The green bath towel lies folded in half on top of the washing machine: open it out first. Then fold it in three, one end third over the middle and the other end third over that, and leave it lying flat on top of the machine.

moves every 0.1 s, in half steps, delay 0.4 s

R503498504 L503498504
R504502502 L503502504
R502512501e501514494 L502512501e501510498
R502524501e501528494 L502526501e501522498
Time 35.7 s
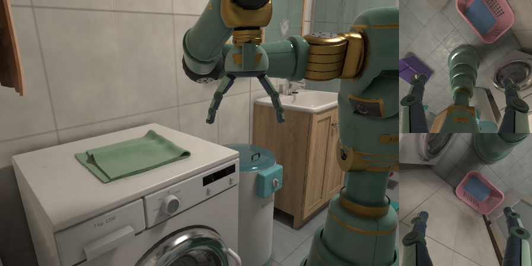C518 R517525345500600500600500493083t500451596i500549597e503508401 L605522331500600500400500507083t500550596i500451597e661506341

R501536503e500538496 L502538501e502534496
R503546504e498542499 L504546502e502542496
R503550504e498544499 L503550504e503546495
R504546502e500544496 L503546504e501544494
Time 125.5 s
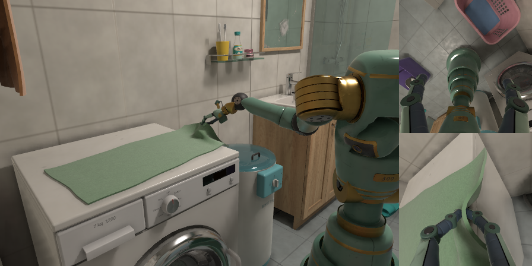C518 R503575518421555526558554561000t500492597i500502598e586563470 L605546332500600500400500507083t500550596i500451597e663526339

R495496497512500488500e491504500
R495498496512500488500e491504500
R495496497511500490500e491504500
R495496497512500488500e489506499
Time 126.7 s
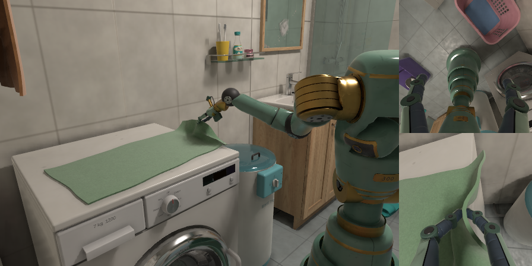C518 R499573514436564543567519571000t500492597i500502598e580566470 L605546332500600500400500507083t500550596i500451597e663526339

R493498492512500488500
R493498492512500488500
R491498491512500488500
R491500491512500488500
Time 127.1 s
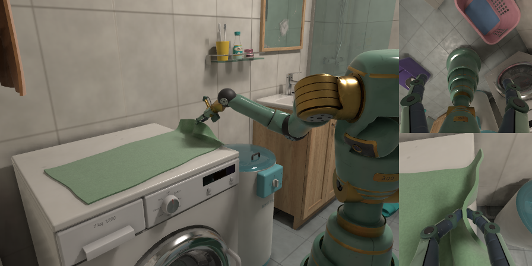C518 R498573513441564549568508573000t500492597i500502598e578567469 L605546332500600500400500507083t500550596i500451597e663526339

R491500491512500488500
R491500491512500488500
R490502489512500488500
R490502489512500488500
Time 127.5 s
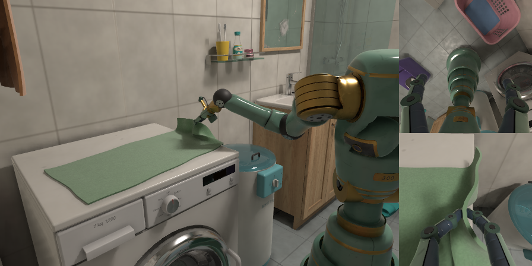C518 R496572511446564555568495573000t500492597i500502598e575567470 L605546332500600500400500507083t500550596i500451597e663526339

R489502490512500488500e481508498
R487502489512500488500e477512493
R488502488512500488500e477510493
R488502488512500488500
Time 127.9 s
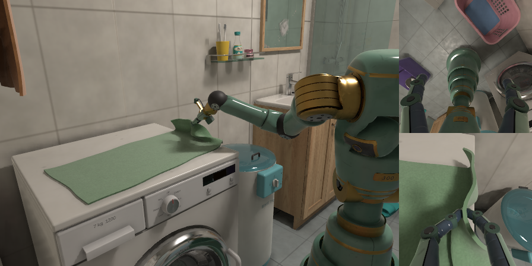C518 R493573508453563562567480571000t500492597i500502598e572566471 L605546332500600500400500507083t500550596i500451597e663526339

R488502488511500490500
R488502488511500490500
R491502491509500491500
R494500495506500492500
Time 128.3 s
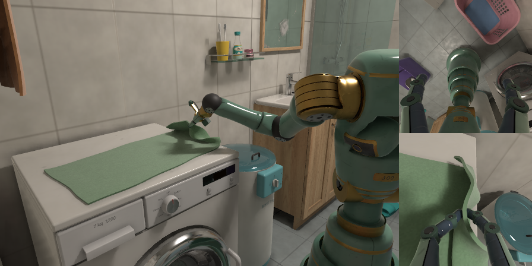C518 R491573506458561567565468569000t500492597i500502598e568568470 L605546332500600500400500507083t500550596i500451597e663526339

R495500497504500495500
hold
hold
hold
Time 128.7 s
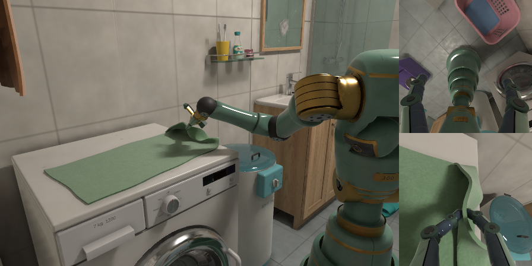C518 R489574503462559571563460567000t500493597i500502598e565568470 L605546332500600500400500507083t500550596i500451597e663526339

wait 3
R499500497504500497500
R493500492504500495500
R486500489507500495500
R483502485508500493500e473508491
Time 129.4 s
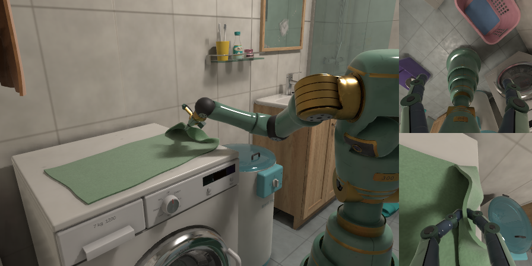C518 R488574503463559572562458566000t500493597i500502598e564567470 L605546332500600500400500507083t500550596i500451597e663526339

R480502477511502492500e468516484
R477502474511502490500e464512487
R475502473511500490500
R475500474510500489500
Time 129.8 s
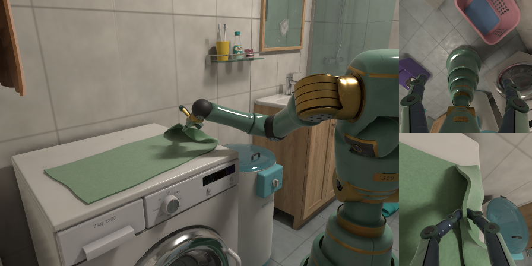C518 R485574500465557575560452564000t500493597i500502598e560568469 L605546332500600500400500507083t500550596i500451597e663526339

R473500474509500491500
R472500475508500493500
R473502474507500495500
R474504472507500495500
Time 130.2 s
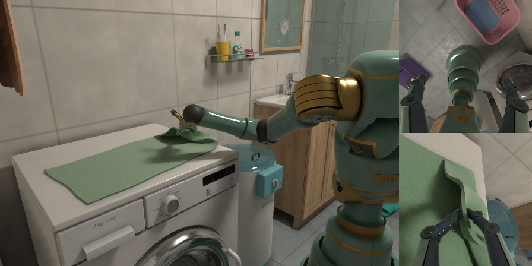C518 R480575494470553580556443559000t500493597i500502598e553569467 L605546332500600500400500507083t500550596i500451597e663526339

R473502474507500495500
R473502474505500494500
R473502474505500494500
R473502474504500495500
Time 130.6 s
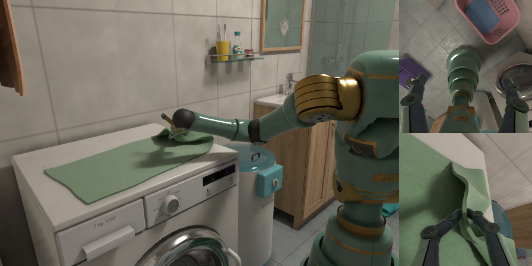C518 R473576488473549583554436556000t500493597i500502598e545569464 L605546332500600500400500507083t500550596i500451597e663526339

R474502472504500497500
R472500471504500497500
R472502471504500497500e465488481
R472502471504500497500
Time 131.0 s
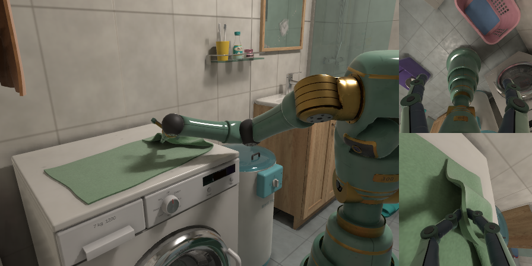C518 R468576483475547584551432553000t500493597i500502598e540568462 L605546332500600500400500507083t500550596i500451597e663526339

R474502472504498497500
R474502472503498499500
R474502472503498499500
R474502472503498499500
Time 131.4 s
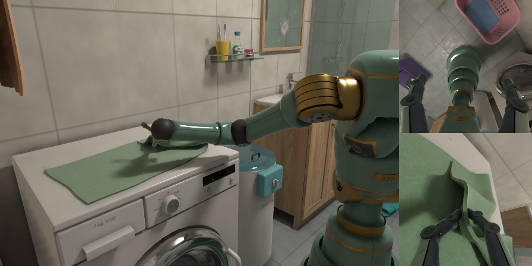C518 R461577476476545586549429551000t500493597i500502598e531566456 L605546332500600500400500507083t500550596i500451597e663526339

R476502475504498500500
R479500479
R486500482502498501500
R491500487
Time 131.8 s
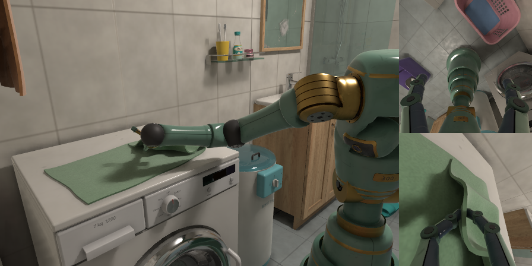C518 R455578470475544587548428550000t500493597i500502598e526565453 L605546332500600500400500507083t500550596i500451597e663526339

hold
R500498500
hold
hold
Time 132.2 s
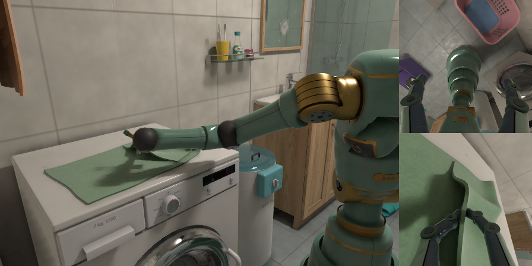C518 R451578465474542587547427549000t500493597i500502598e522565448 L605546332500600500400500507083t500550596i500451597e663526339

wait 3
R504496502
hold
R502498501
hold
hold
R502498501500502500500
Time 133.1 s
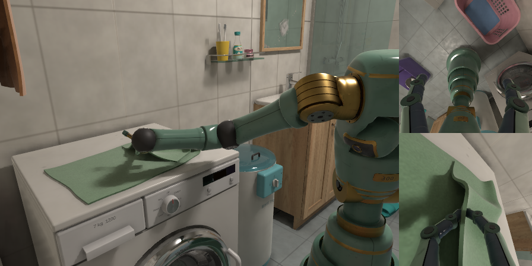C518 R450578465474542587547427549000t500493597i500502598e521565447 L605546332500600500400500507083t500550596i500451597e663526339

R502496501
R501496498500504500500
R499494497500506500500
R497494496500508500500
R496494494500508500500
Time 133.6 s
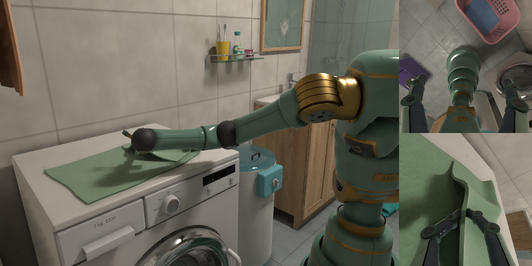C518 R450578464475542587548427549000t500493597i500502598e521564447 L605546332500600500400500507083t500550596i500451597e663526339

R495496493500508500500
R493498492499508502500
R491498491499508502500
R490496489502508501500
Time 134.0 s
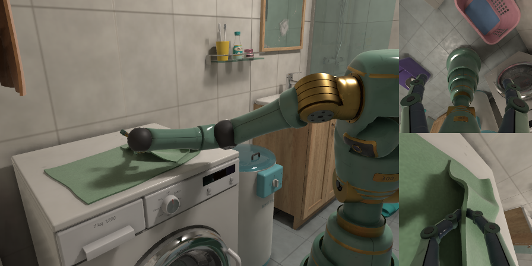C518 R450577463479542589550427546000t500493597i500502598e519563444 L605546332500600500400500507083t500550596i500451597e663526339

R492498489502508501500
R492498489500506500500
R491502487500506500500
R489504486500506500500
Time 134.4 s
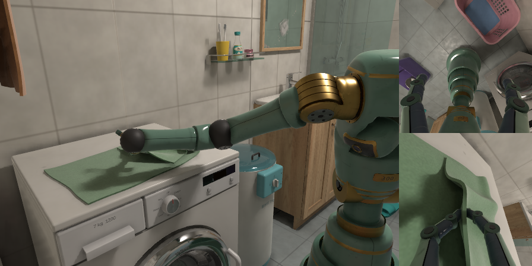C518 R448577461484542590553427543000t500493597i500502598e516562441 L605546332500600500400500507083t500550596i500451597e663526339

R489506486500506500500
R490506489501504503500
R493506492501504503500
R495502496
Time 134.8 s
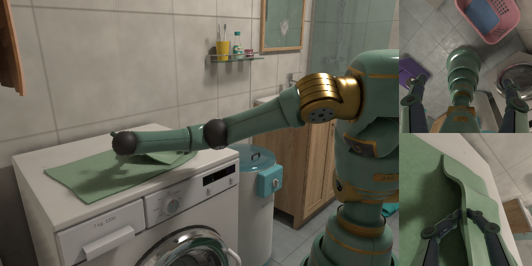C518 R445578458489541591555427540000t500493597i500503598e511559434 L605546332500600500400500507083t500550596i500451597e663526339

R499500497
hold
hold
hold
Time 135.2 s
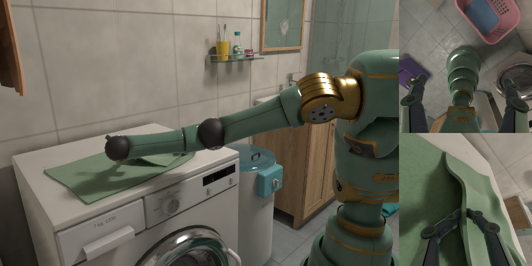C518 R443579456491540591557427538000t500493597i500503599e508557429 L605546332500600500400500507083t500550596i500451597e663526339

hold
R505500503501496498500
R511500505502494496500t500528479i500462458
R514496509504494497500t500522485i500468471
R516492512504494497500t500510495i500484489
R522490510502492496500t500492500i500509498
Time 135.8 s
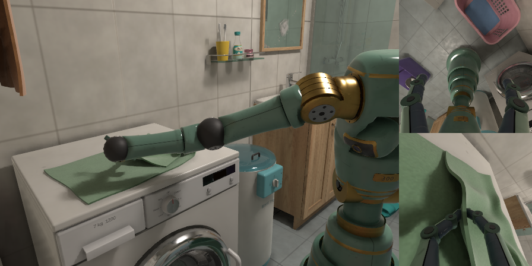C518 R443579455491540591557427538000t500493597i500503599e508557428 L605546332500600500400500507083t500550596i500451597e663526339

R528490507503492495500t500499500i500506498e521510539
R533492500504490495500t500489500i500515497
R536494495505488494500i500512499
R540498490505488494500t500494500i500508500
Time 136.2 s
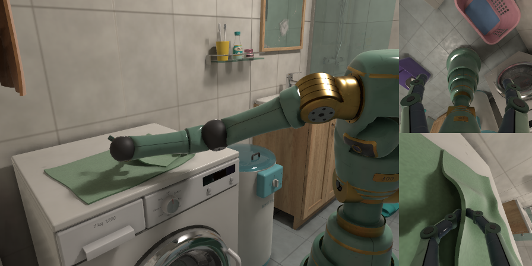C518 R446578457487539591552424540002t500492596i500505598e512561435 L605546332500600500400500507083t500550596i500451597e663526339

R545502489505490494500
R549502486505490494500
R550500484504490495500e531524519
R548500483503494499500e538552494
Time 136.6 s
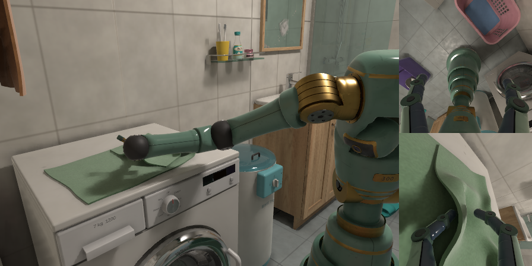C518 R453577456481536591545421541024t500482596i500517596e518564444 L605546332500600500400500507083t500550596i500451597e663526339

R545500484500496500500e540564477
R539500488e534552476
R530500492e524538478
R520498496e515524483
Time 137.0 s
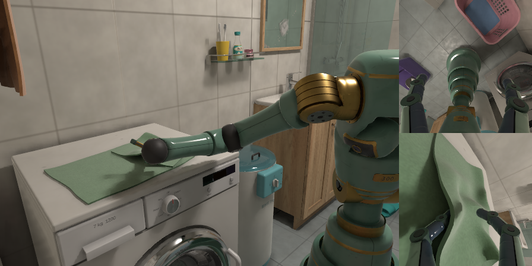C518 R463578452475534591540418541024t500482597i500517596e526571447 L605546332500600500400500507083t500550596i500451597e663526339

R514498498e510514489
hold
hold
hold
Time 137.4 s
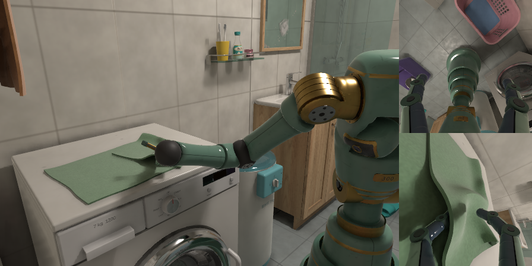C518 R469578450475534591540418542024t500482597i500517596e532580443 L605546332500600500400500507083t500550596i500451597e663526339

R498500499t500505500i500496500
R496504498t500506500i500490500e498508486
R495506497t500506500i500495501e501512480
R496506498t500506500i500495500e500512482
R498504499t500506500i500495500e501510485
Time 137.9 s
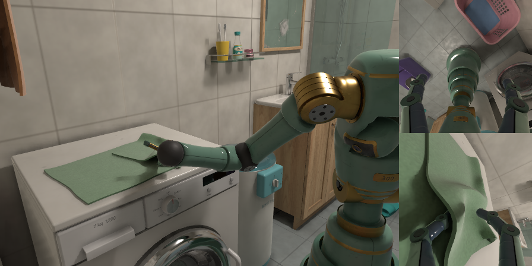C518 R470578450475534591540418542024t500482597i500517596e533581442 L605546332500600500400500507083t500550596i500451597e663526339

R501504498t500506500i500494500e502508487
Rt500506500e502504492
Rt500506500i500494500
Rt500507499i500493499
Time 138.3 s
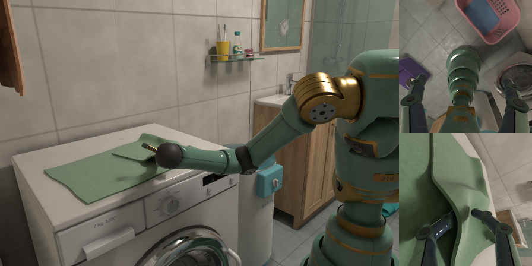C518 R469580449475534591540418542010t500490597i500511597e533583439 L605546332500600500400500507083t500550596i500451597e663526339

Rt500508499i500492499
Rt500507498
Rt500515491i500479488
Rt500526481i500465472
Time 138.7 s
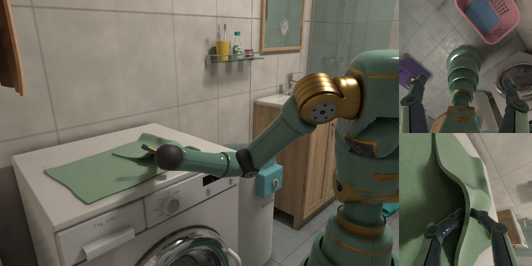C518 R469580448475534591540418542002t500495599i500508599e533584438 L605546332500600500400500507083t500550596i500451597e663526339

Rt500532472i500460458
Rt500531474i500461460
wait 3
R499498502
R496498500499502502500e494504484
R492498498497504501500e491506473
R488498497497504501500e487504472
R484498497496504503500e483500474
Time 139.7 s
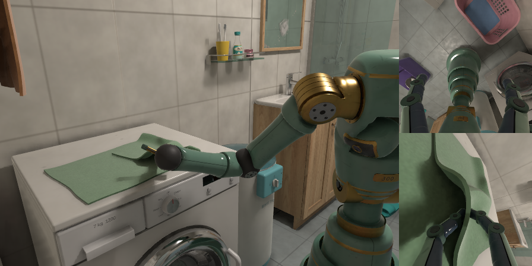C518 R469580448475534591540418542000t500497598i500505598e533583438 L605546332500600500400500507083t500550596i500451597e663526339

R484496497495506502500e482496473
R484496497495506502500e482496473
R482496496496504503500e483496474
R482500496496502503500e485496475
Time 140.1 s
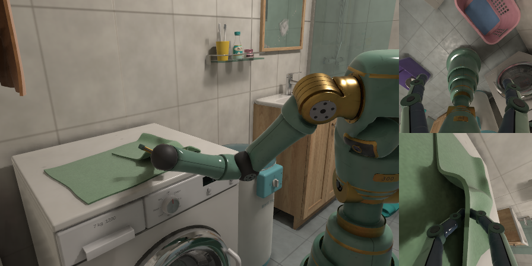C518 R467580448477535591541419542000t500497598i500505598e531584434 L605546332500600500400500507083t500550596i500451597e663526339

R484500497496502503500e487496476
R486500498498502504500e489496477
R487500498498502504500e490496480
R490500497
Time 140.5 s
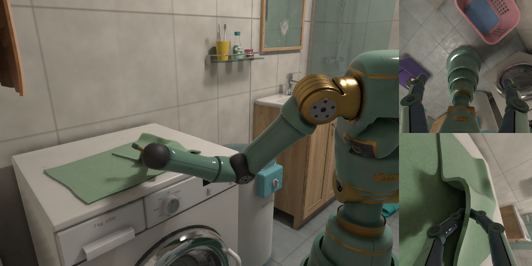C518 R462580446480538590544421543000t500497598i500505598e527583427 L605546332500600500400500507083t500550596i500451597e663526339

R494500499497500501500
hold
hold
hold
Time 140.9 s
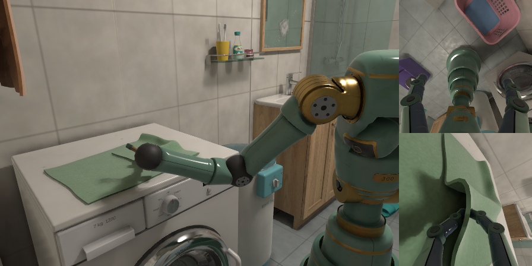C518 R459581446480539590546423543000t500497598i500505598e525583423 L605546332500600500400500507083t500550596i500451597e663526339

R499500497496500505500
R496502494490500511500
R495502491486500515500
R495502491486500515500
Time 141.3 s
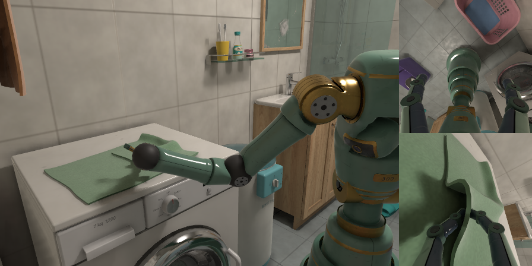C518 R458581445480539590546423544000t500497598i500505598e525582423 L605546332500600500400500507083t500550596i500451597e663526339

R496504494486500515500
R497504496487500514500t500529475i500462462
R501500498490500511500t500522483i500469474
R501496498491500509500t500509493i500483490
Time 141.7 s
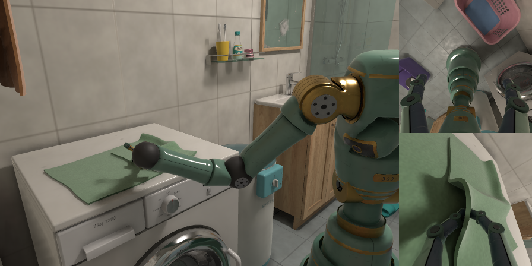C518 R457582444477544587552430550000t500497597i500505598e525583421 L605546332500600500400500507083t500550596i500451597e663526339

R498494499491500509500t500489499i500509499
R495490497490500511500i500505499
R492486494489500513500t500484499i500515498
R486484491487500514500t500493500i500506500
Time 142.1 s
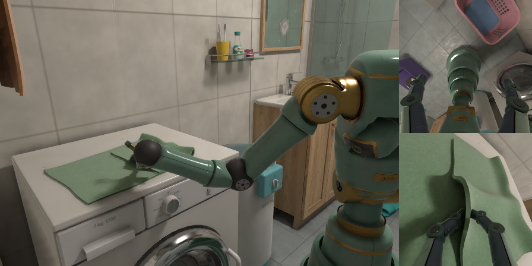C518 R456582442472549583558440555000t500497597i500506598e525583420 L605546332500600500400500507083t500550596i500451597e663526339

R481478493484498515500t500488500i500514500
R480470499482496518500t500496500i500506500
R482464509481496522500t500485500i500517500
R485462522478496523500t500487500i500514500
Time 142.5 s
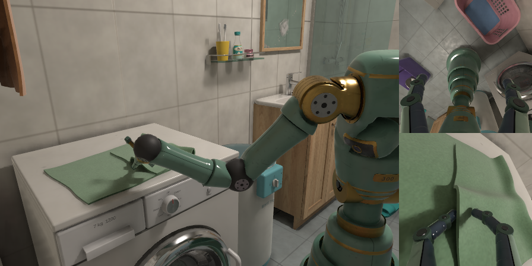C518 R453580441468554578563451560024t500482596i500516596e524583417 L605546332500600500400500507083t500550596i500451597e663526339

R490466544475496524500
R496476564477496525500
R499492580479496521500e505500527
R501506585480498519500
